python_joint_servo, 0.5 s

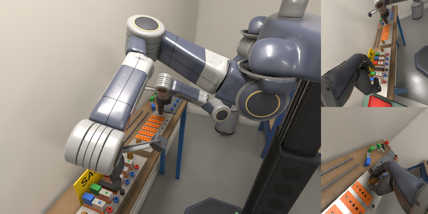R joints -33 24 5 92 -43 -115 81, 453 -135 39, 0 0 -100, 31 -95 0, 14, tips 15 31 124, 24 59 126, 7 60 126, -10 43 56, -22 42 51. L joints 5 107 105 97 -89 -107 -152, 369 397 177, 0 0 -100, -58 82 0, 18, tips 17 -23 106, 17 -70 107, 6 -44 74, -10 -40 66, -21 -39 60. Torso joints 673. Base. Camera 156 661 581, 30 -80 -52, -93 -36 2
right.servo_j([-0.569, 0.419, 0.081, 1.599, -0.757, -2.013, 1.417])
right.gripper.move(0.014)
right.move_thumb(0.015, 0.031, 0.124)
right.move_index(0.024, 0.059, 0.126)
right.move_middle(0.007, 0.060, 0.126)
right.move_ring(-0.010, 0.043, 0.056)
right.move_little(-0.022, 0.042, 0.051)
left.servo_j([0.090, 1.870, 1.837, 1.686, -1.546, -1.862, -2.650])
left.gripper.move(0.018)
left.move_thumb(0.017, -0.023, 0.106)
left.move_index(0.017, -0.070, 0.107)
left.move_middle(0.006, -0.044, 0.074)
left.move_ring(-0.010, -0.040, 0.066)
left.move_little(-0.021, -0.039, 0.060)
torso.move(0.673)
base.move(0.000, 0.000, 0.000)

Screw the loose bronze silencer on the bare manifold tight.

right.servo_j([-0.509, 0.286, 0.035, 1.785, -0.651, -1.818, 1.072])
right.gripper.move(0.030)
right.move_thumb(0.015, 0.022, 0.124)
right.move_index(0.024, 0.071, 0.125)
right.move_middle(0.006, 0.070, 0.126)
right.move_ring(-0.010, 0.042, 0.058)
right.move_little(-0.022, 0.041, 0.052)
left.servo_j([0.089, 1.870, 1.837, 1.687, -1.546, -1.861, -2.650])
left.gripper.move(0.019)
left.move_thumb(0.017, -0.023, 0.107)
left.move_ring(-0.010, -0.040, 0.065)
